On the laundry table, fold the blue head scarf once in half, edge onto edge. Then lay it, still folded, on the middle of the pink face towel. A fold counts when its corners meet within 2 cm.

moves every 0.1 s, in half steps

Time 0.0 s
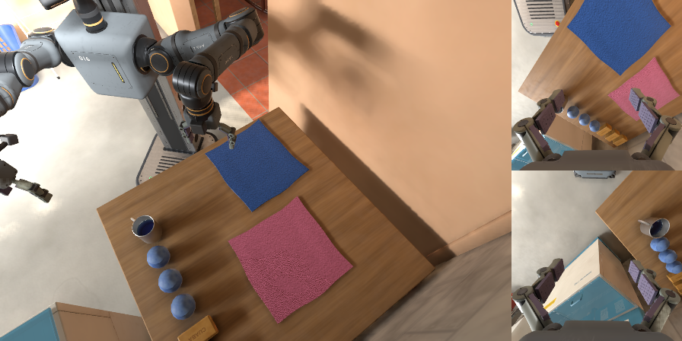C560 R346667328500600500598500482106e328631405 L461667366500600500598500481106e485632441

R497498506 L499498504
L499496504
R497492506e500496497 L499490504e499490499
R497484506e500484500 L499482501e499480499
R497472506e500472500 L497472503e499472499
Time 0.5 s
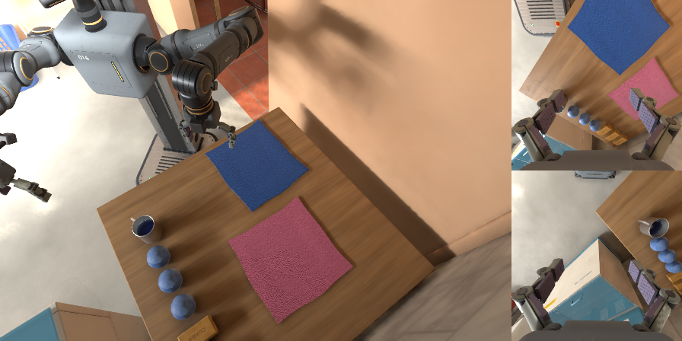C560 R346666328500600500598500482106e328631405 L461666366500600500598500481106e485631441

R497464506e501466499 L499462504e499462499
R497454506e500460497 L499454504e499454499
R497446506e499458496 L500444503e497442500
R497436506e498466490 L500436503e493430502
R497432506e498472487 L497430503e492424503
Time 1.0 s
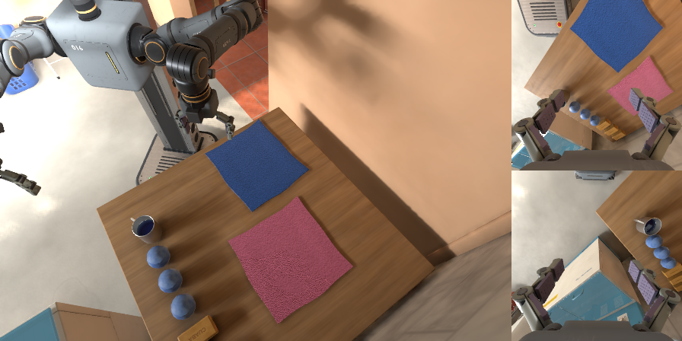C560 R346655328500600500598500482106e328622405 L462655366500600500598500482106e485621441

R497432506e498468490 L497430503e492424503
R497438506e500454494 L497436503e496434499
R497440506e501446499 L500438503e499438499
R499442507e500442500 L500442503e500442497
R499438507e500444500 L499438504e497436500
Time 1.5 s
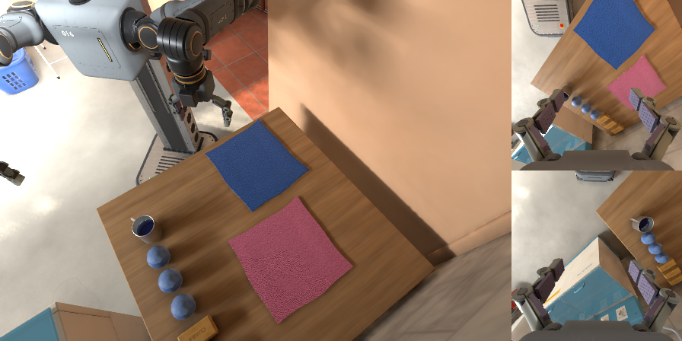C560 R346642328500600500598500482106e328612404 L462642366500600500598500481106e484607442

R499438507e500444500 L497438503e497436500
R497438506e500444500 L497438503e497436500
R497440506e500444500 L497438503e499438499
R497440506e500444500 L499438504e499438499
R497444506e500440500 L499442504e500444497
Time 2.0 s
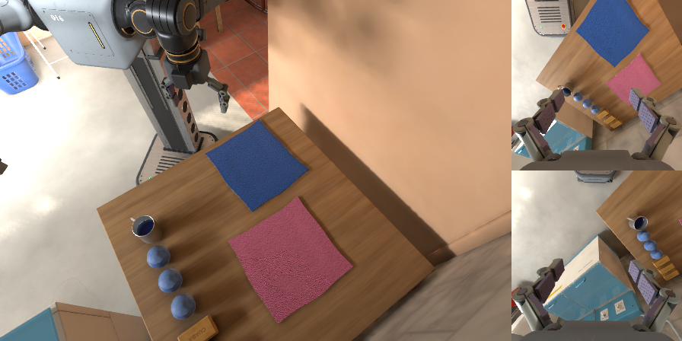C560 R346629328500600500598500482106e328600404 L461629366500600500598500481106e484594442

R497442506e500440500 L499442504e500442497
R497442506e500442500 L499442504e499442499
R497440506e500444500 L499438504e497436500
R496440507e500444500 L499438504e497436500
R496440507e500444500 L499438504e497436500
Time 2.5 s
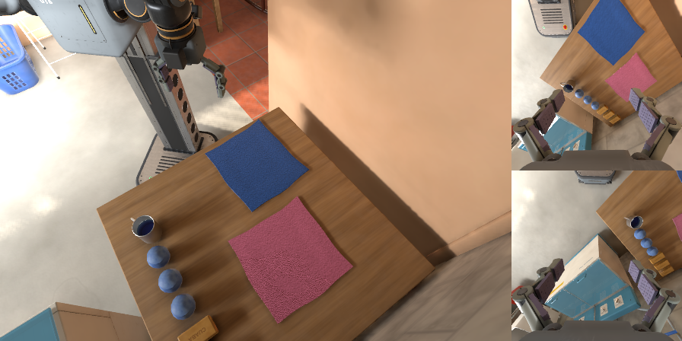C560 R346617328500600500598500482106e328587404 L461617366500600500598500481106e484582442

R496440507e500444500 L499440504e499438499
R499438507e501446499 L499438504e496436499
R499440507e500444500 L499440504e499438499
R499440507e500444500 L499438504e499438499
R496442507e500442500 L497440503e499438499
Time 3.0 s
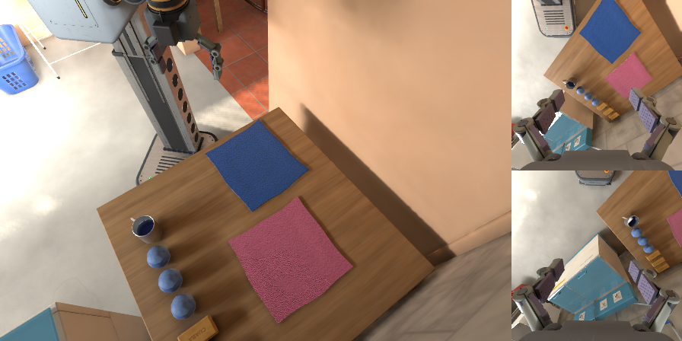C560 R346605328500600500598500482106e328575404 L462605366500600500598500481106e484570442

R496440507e500444500 L497438503e496436499
R496440507e500444500 L499438504e496436499
R496442507e500444500 L499440504e499440499
R497442506e500444500 L499440504e499440499
R499444507e501440501 L499444504e500444497
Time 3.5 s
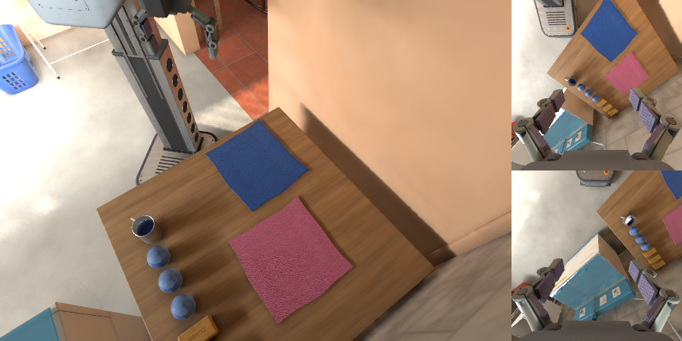C560 R346592328500600500598500482106e328562404 L461592366500600500598500481106e484558442

R499448507e502430507 L499448504e501450496
R497456509e502424510 L499456504e506462494
R496466507e502442507 L499466504e504468496
R496476507e500466503 L497476506e501476496
L499486504
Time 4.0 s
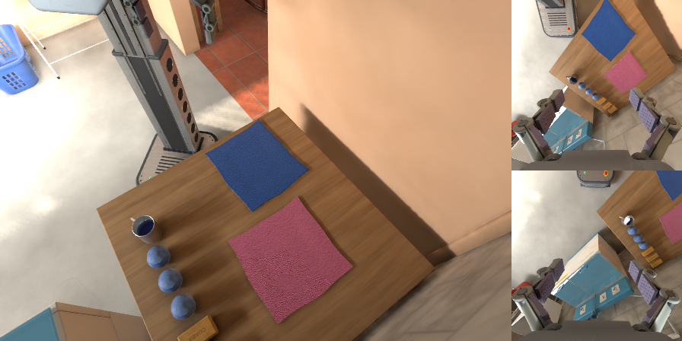C560 R346585328500600500598500482106e328549405 L462585366500600500598500481106e485550441

hold
hold
hold
L497496506
hold
hold
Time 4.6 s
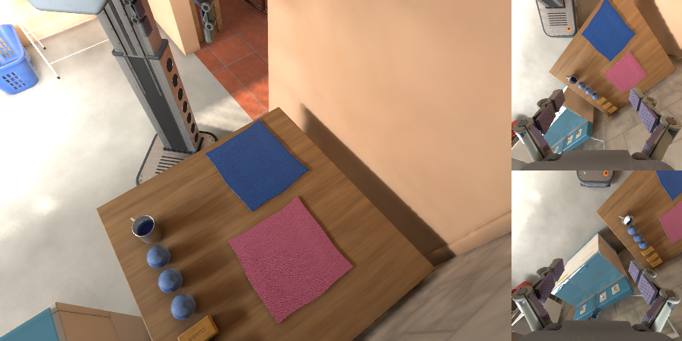C560 R346584328500600500598500482106e328548405 L461584366500600500598500481106e485549441

R497498509 L499498504
L499508496499498501500
L498526482500496506500
L498554462499494513500
L502588443497490517500
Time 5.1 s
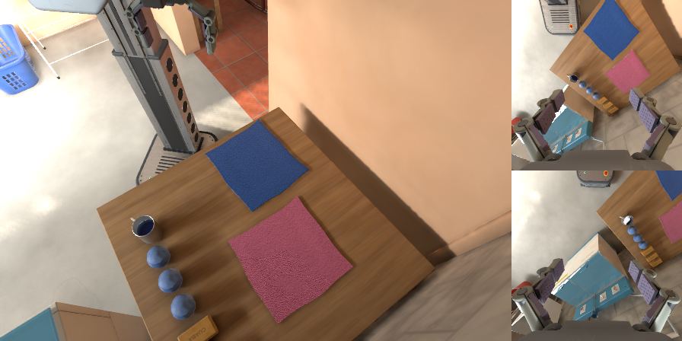C560 R346584328500600500598500482106e328549405 L461590362496600500599504484106e485550439

L507624429496484521500
L514660425498478523500
L524694429498470525500
L537726444499464524500
L553752468497456520500e510610479
